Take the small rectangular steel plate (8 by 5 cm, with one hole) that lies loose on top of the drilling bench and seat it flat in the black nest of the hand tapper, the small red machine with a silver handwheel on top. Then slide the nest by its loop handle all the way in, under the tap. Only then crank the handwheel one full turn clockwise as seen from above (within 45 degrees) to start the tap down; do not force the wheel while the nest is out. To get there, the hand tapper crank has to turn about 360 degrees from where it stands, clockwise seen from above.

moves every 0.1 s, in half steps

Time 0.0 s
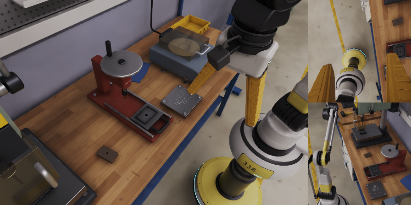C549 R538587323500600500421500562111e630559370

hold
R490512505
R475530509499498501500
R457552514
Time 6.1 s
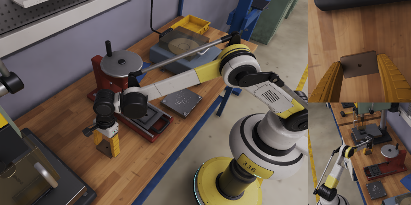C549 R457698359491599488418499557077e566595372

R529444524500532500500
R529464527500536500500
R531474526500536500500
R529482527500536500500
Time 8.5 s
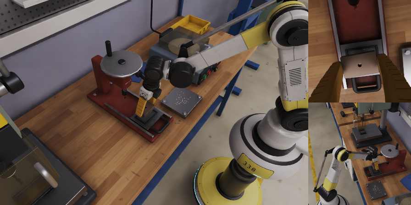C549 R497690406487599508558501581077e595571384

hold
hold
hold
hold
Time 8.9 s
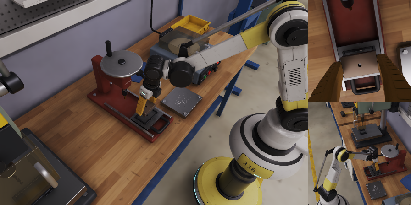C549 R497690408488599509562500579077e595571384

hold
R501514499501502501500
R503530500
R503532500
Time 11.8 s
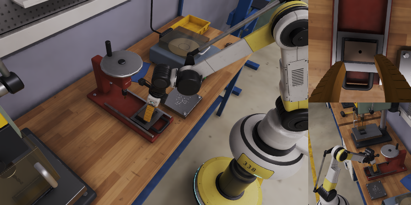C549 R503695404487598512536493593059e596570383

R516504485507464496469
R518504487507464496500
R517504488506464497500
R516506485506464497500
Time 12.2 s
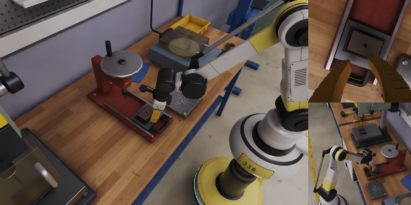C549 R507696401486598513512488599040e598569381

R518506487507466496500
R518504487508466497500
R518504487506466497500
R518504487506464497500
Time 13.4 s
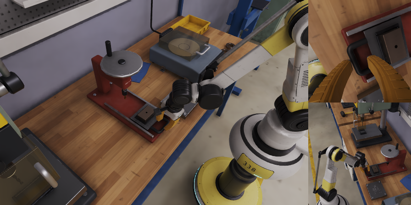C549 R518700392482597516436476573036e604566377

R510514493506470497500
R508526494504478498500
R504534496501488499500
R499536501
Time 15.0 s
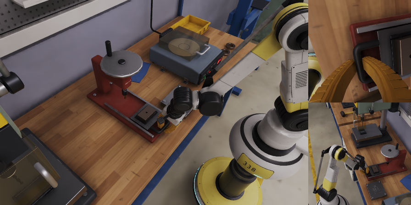C549 R519708391480597515424475560013e597569378

R460500531
R438500549
R430500555
R428500556
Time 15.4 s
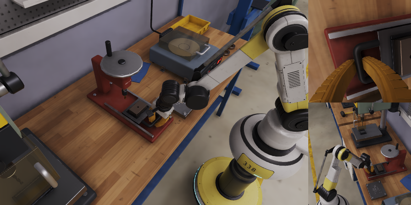C549 R506708401481597515423476560013e591572381

R427500558501502501500
R437500550
R450500539
R467500527
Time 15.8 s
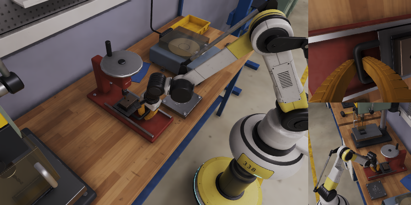C549 R494708410481597515423476559013e585577386

R477500519
R482500513
R486500512
R492500506
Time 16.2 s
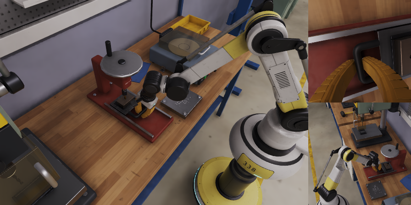C549 R491708413481597515423476560013e583579387

hold
R496500504
hold
hold
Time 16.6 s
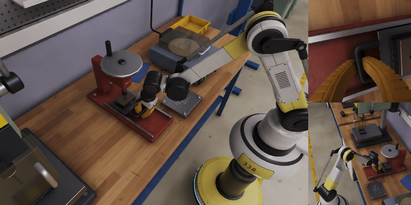C549 R491708413481597515423476560013e583579387

R499498501
R501498499500502500517
hold
hold
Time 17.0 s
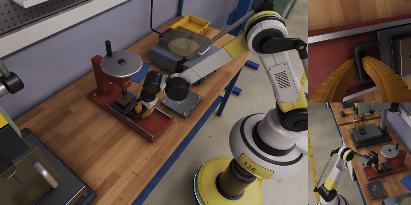C549 R491708413481597515423476560013e583579387

hold
hold
hold
R503498497
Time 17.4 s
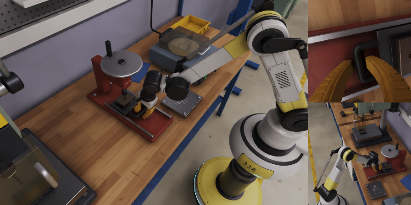C549 R491708413481597515424476560029e583579387

R507478496
R512454490
R528438479
R537436469
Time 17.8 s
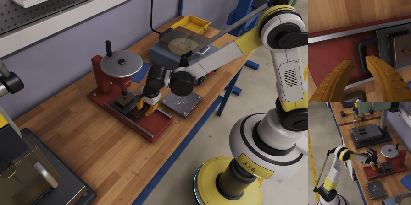C549 R496697409481597515424476560030e590573385

R537450472
R529468478
R516484485
hold
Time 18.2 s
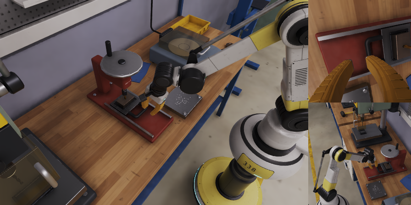C549 R501691405481597515424475560030e599568382

R500500500500500500500
hold
hold
R500496500
R500486500e500486500
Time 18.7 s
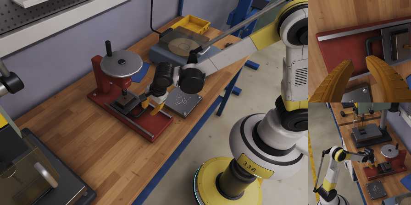C549 R501691405481597516424475560030e600568382

R500476500e499474501
R500468500e497464500
R500460500e500460500
R500450500e506456500
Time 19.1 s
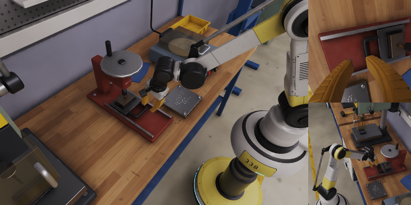C549 R501684405481597515424475560030e600561382

R500450500e507456498
R500452500e503456500
R500458500e503458500
R500458500e500458500
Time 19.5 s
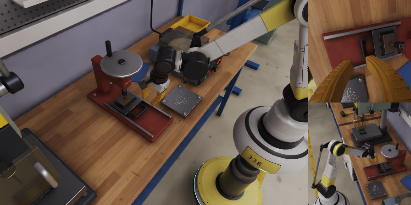C549 R501673405481597515424475560030e600551382

R500462500e499460501
R500460500e500460500
R500460500e500460500
R500460500e500460500
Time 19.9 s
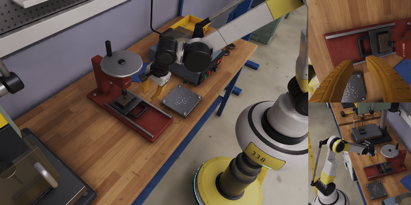C549 R501664405481597515424475560030e600542382

R500460500e499458501
R500460500e500458500
R500458500e500458500
R500458500e500458500
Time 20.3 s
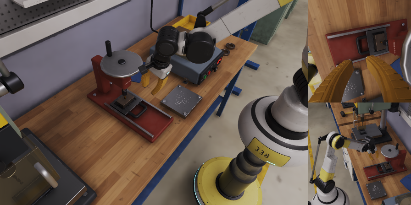C549 R501655405481597515424475560030e600533382

R500460500e500458500
R500458500e500458500
R500456500e503458500
R500458500e500460500
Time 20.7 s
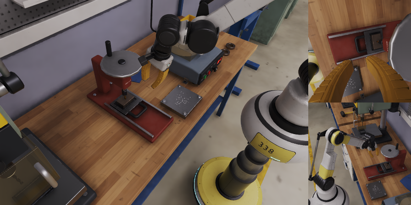C549 R501646405481597515424475560030e600524382

R500462500e499460501
R500462500e497460500
R500462500e499460501
R500468500e496462502
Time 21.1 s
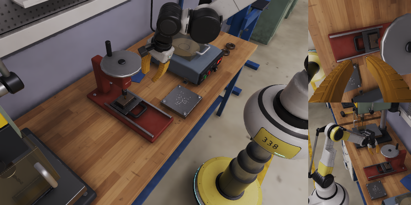C549 R501637405481597515424475560030e600515382

R500476500e493468502
R499486501e496482502
hold
hold
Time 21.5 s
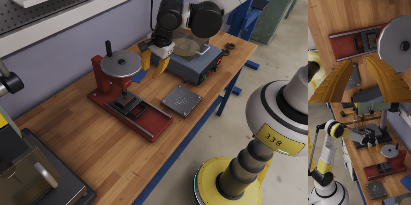C549 R501634405481597515424475560030e599510382

R501474499497502497525
R499450504493502493500
R482442525490504488500
R462448547488504486500
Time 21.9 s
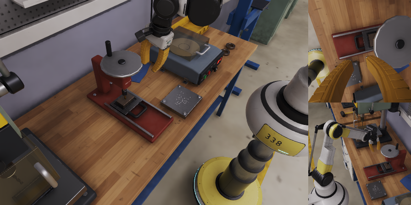C549 R500625407486598511424482563036e601510383

R443470567490504488500
R433494577494504492500
R429508582494502495500
R428516583496502496500
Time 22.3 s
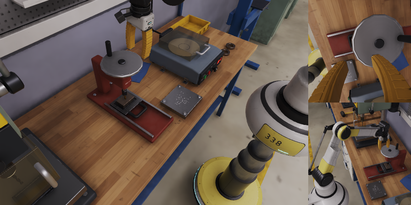C549 R486622423494600505425492565056e588518391

R428520583496502496500
R431520580497502494500
R435518576498502496500
R442516569497502497500
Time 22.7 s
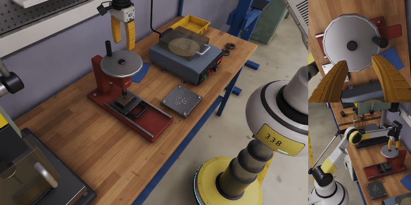C549 R471626440499600502425498567056e573535401

R454512555
R466510539499500499500
R482504519500500500500
hold
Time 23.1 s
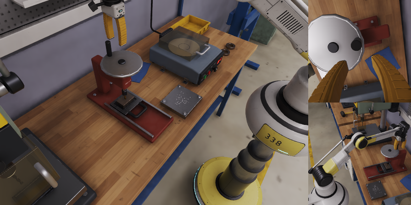C549 R464628449501600499426501567056e565549407

hold
hold
R488508489
R478514477
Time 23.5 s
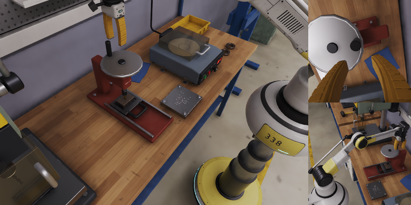C549 R464628449500600500426500567056e565549406

R473518470
R473518470
R477516475
R481512479
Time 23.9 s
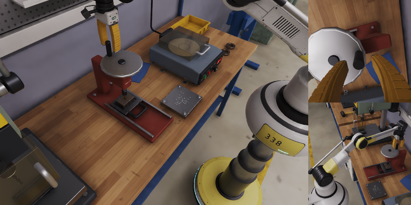C549 R458632443500600500426500567056e561555404

R490506488
hold
hold
R499500501500500503460
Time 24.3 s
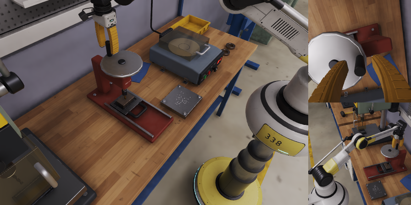C549 R456633441500600500426500567056e560556404

R500500500501500501460
R500500500500500500460
R500500500
hold
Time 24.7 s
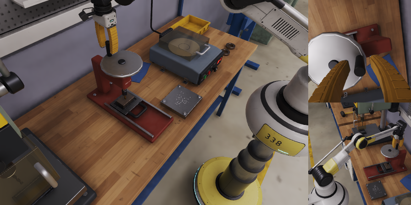C549 R456633441499600500426499567037e560555404

R500500500500500500463
hold
hold
hold
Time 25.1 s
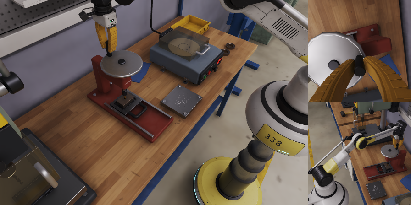C549 R456633441499600500426499567018e560555404

hold
hold
hold
hold
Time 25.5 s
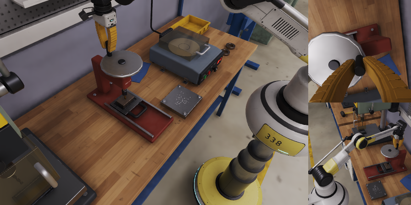C549 R456633441500600500426499567016e560555404

hold
R509502508
R519502518
R531502526
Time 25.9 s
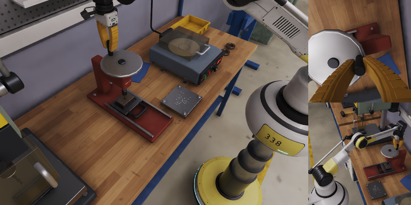C549 R458633443499600500427499568017e561553404

R539502528
R546502521
R553502517
R560502509
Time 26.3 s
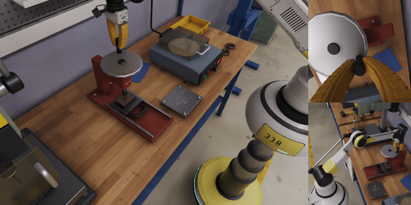C549 R467633447498600501427498568017e567545406

R561500499
R560500488
R554500480
R550500470
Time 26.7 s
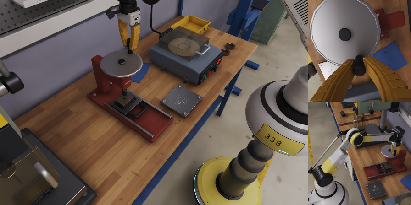C549 R478633446499600501427499568017e575534404

R547500462
R541500453
R534500446
R522502444
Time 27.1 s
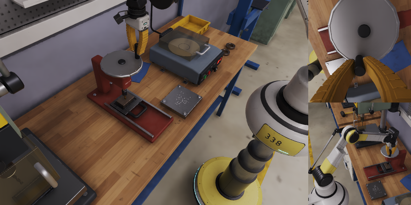C549 R487633436499600501427499568017e581527399

R514502442
R503500438
R494500437
R484502438
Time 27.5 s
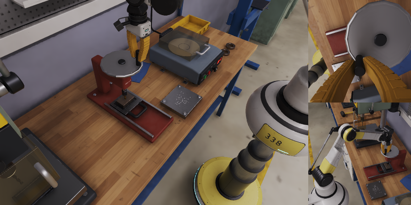C549 R488633426500600501427499568016e582524394

R475502444
R466502449
R459502453
R453502462
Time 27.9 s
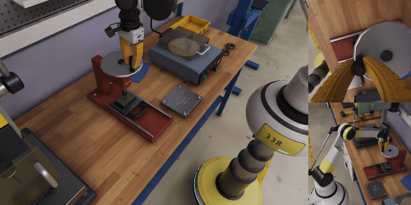C549 R481633415500600501427499568016e579525391

R448502471
R450500481497504500500
R450500486499510501500
R456502494500516503500
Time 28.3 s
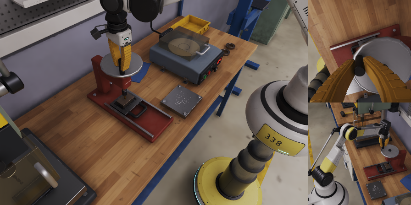C549 R472633411500600500431500572016e573531390

R459502500500522503500
R462500503499522501500
R466502504500518500500
R469502507500524503500
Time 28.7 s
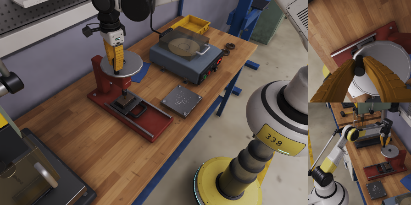C549 R467633412501600500443501582016e569536390

R461502510502532504500
R458502513500536503500
R458502516500536503500
R461502518502536504500
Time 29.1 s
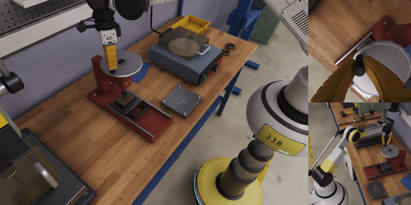C549 R462633413501600499468501595016e565541391

R461502521503536503500
R463502525503534503500
R463502528502536504500
R466502531502536504500
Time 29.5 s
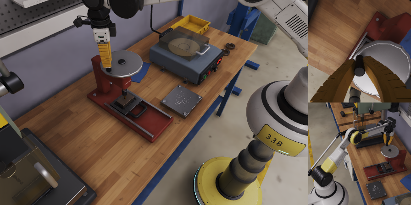C549 R458633415501600499491501600016e562546393

R467502532502536504500
R469500536503536503500
R472500539503536503500
R475502542503536503500
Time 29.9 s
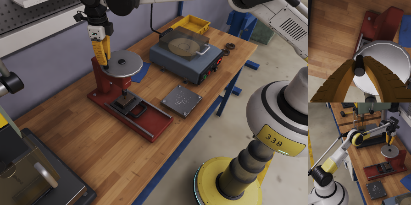C549 R455633420501600499521501598016e560551395

R476502543503536503500
R479500546504536504500
R482500549504536504500
R485500551504536501500
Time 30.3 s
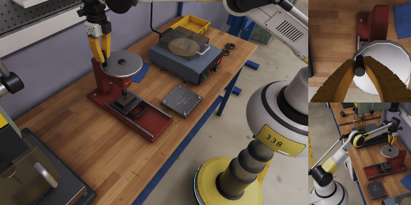C549 R453633424500600499546501589016e559554397

R488500554504536501500
R492502555504536501500
R495500558504538501500
R499500559504538501500
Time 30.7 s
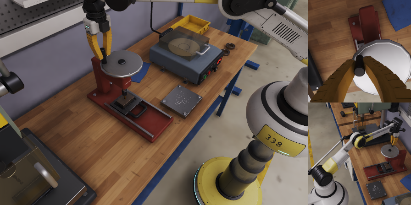C549 R452633428500600499568501574016e558557399

R504500561504538501500
R506500561504538501500
R511500562504538501500
R516500562503538500500
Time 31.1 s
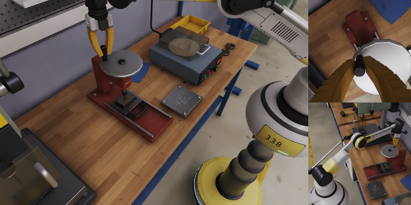C549 R452633432499600498583502556016e559557401

R520500560504536498500
R525500561504538498500
R529500560504538498500
R533500558504536498500
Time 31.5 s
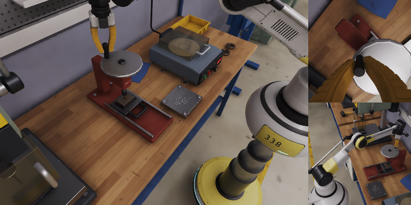C549 R454633437498600498596502528016e560556403

R537500557504534496500
R534500548504522496500
hold
hold
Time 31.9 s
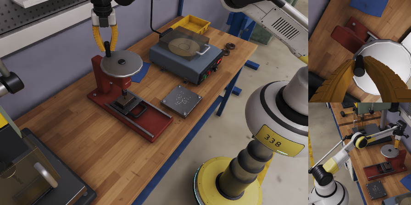C549 R455633440498600499599502516016e561554404

R527500536503502497500
hold
R525498535
R513498518
R503500503503502497540
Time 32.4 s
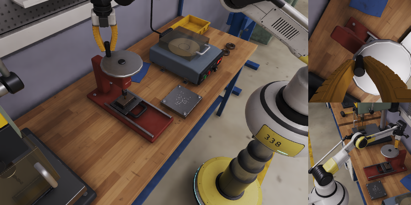C549 R455633440499600499599501516016e561555404

R500500500501500499540
R500500500501500499540
R500500500501500499540
R500500500500500500540
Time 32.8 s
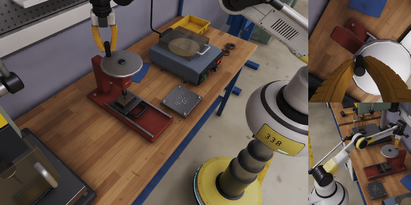C549 R455633440500600500599500515019e560556403

R500500500500500500533
hold
hold
hold
